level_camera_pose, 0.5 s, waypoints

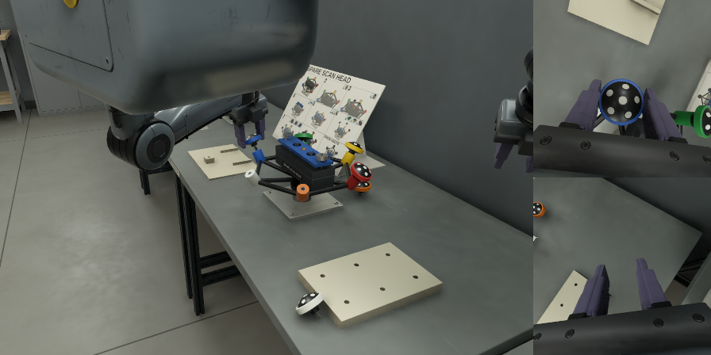R 413 265 626, 22 82 53, 93 0 -38, 36. L -45 384 1068, 5 96 27, 81 -20 55, 52. Base. Camera 531, 0 43 90, 100 0 0
R603566406522582553593500462036 L489596517505596527581480555052 B500500500

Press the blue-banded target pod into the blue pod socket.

L490598516506596527581479555042
